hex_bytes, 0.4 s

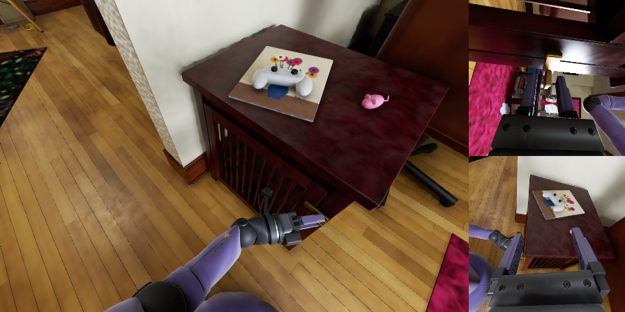R 280 62 85, -55 33 77, 66 -40 64, 68. L 195 466 140, 99 0 16, 0 -100 1, 26. Camera 906, 0 81 58, 100 0 0

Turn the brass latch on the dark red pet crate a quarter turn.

8008008008008008000007F980182B7F981F80BFFF
